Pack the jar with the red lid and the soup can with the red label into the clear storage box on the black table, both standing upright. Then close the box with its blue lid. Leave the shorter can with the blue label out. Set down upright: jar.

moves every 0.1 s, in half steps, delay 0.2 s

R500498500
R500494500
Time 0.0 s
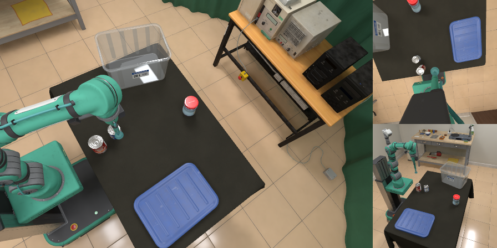C566 R462703318500600500557500418040e376658288

R500484498e500484500
R500470498e498466500
R500456500e500458500
R500446500e504460502
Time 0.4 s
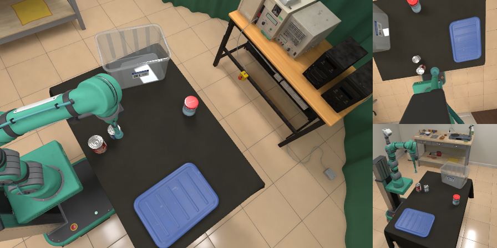C566 R462701318500600500557500418040e376657288

R500448500e504460502
R500456498e500460500
R498460498e498460500
R500458498e500460500
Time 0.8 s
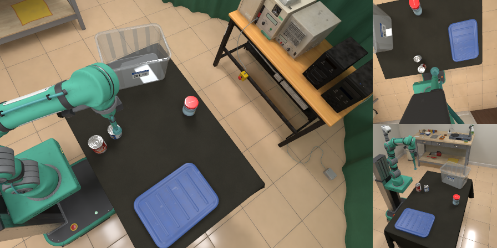C566 R462690318500600500557500418040e377647288

R500458500e500460500
R500460500e500460500
R500462500e498460500
R500464498e498460498
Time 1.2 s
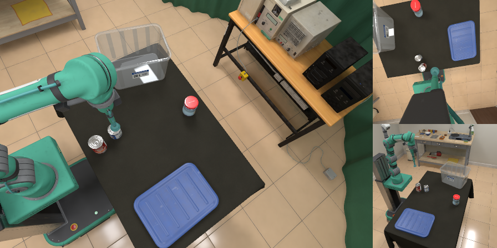C566 R462681318500600500557500418040e377639288

R500474498e494462498
R500488500e496478498
hold
hold
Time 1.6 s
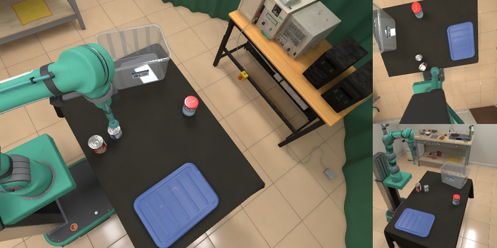C566 R462675318500600500557500418040e376630288

hold
hold
R510508510
R522522522502500498500
R536538536
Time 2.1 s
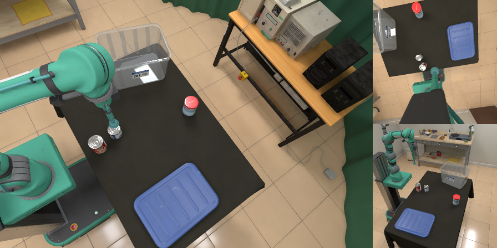C566 R462675318500600500557500418040e376629288

R544548548502500496500
R554556556502500496500
R556558560504500494500
R558562562506500494500
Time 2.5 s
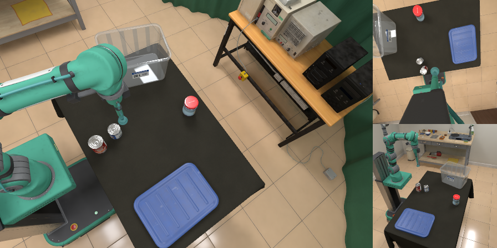C566 R469683326501600501557500418040e382630291

R558562560504500494500
R558562560504500494500
R558560562506500494500
R558560560506500494500
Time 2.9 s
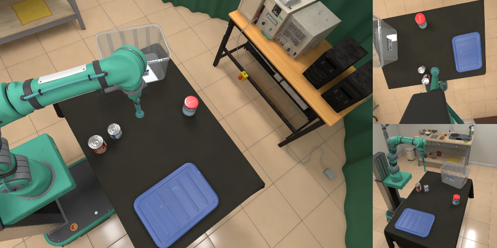C566 R482697339504600502557500418040e393634297

R558560560504500492500
R558560560504500492500
R556560562504500494500
R558562560504500494500
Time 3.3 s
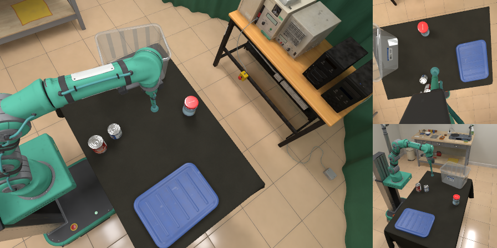C566 R495711353507600505557500418040e404640305

R558562560506500494500
R556560560506500492500
R556560558
R556562558504498494500
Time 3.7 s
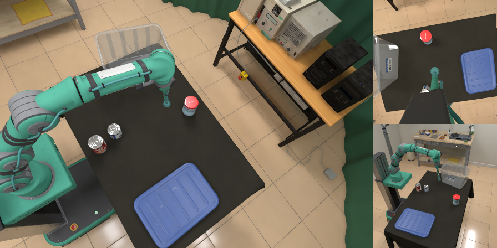C566 R508725367510599507557500418040e416650314

R558564558506498492500
R556564558506500492500
R554564556504500494500
R548566552504500494500
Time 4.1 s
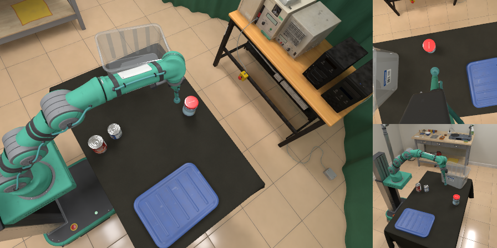C566 R520740380514599509557500418040e427663323

R544564546504500494500
R538562538
R534566534
R524556524
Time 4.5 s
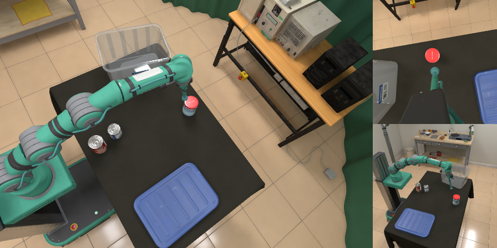C566 R531755392517598511557499418040e437682331

R512542512
R506520504
R502508500502500498500
hold
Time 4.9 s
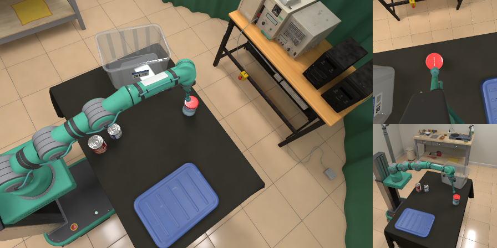C566 R536768398517598511557499418040e443698336

hold
hold
hold
R498496498
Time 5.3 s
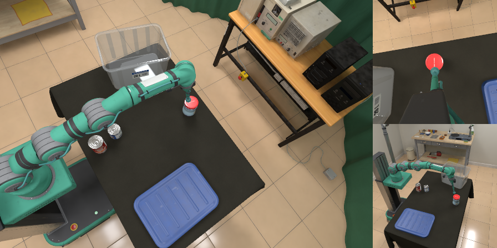C566 R537769398518598512557500418040e442697336

R496494496
hold
hold
hold
R502510500
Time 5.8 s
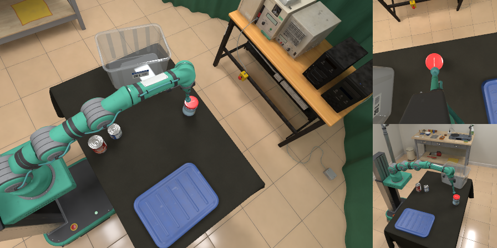C566 R537769398518598512557500418040e442696335

R506526502
R510542504
R510548506500500500460
R508540504
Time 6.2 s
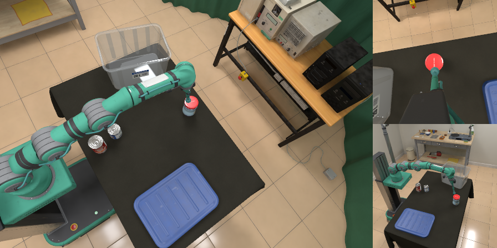C566 R537772398518598512557500418040e443699336

R506530502
R504520502
R502516500
R500508500
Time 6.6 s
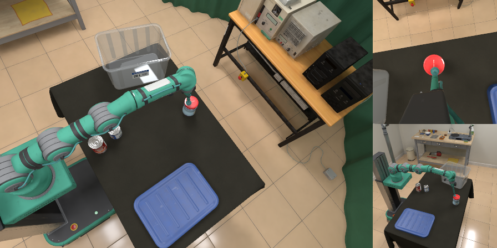C566 R539781399518598512557500418000e445708337

hold
hold
hold
hold
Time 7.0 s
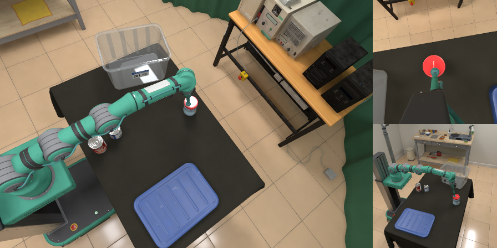C566 R539783399517598512557500418000e445711337

R502488502
R498474502
R492458504
R482446508
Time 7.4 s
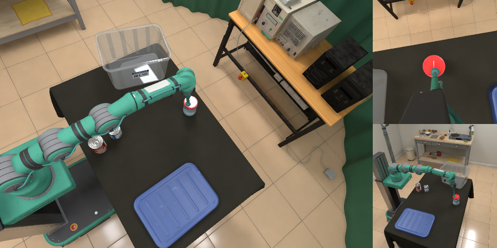C566 R539783399517598511557499418000e445710337

R470432516
R460420524
R446414528
R436416528
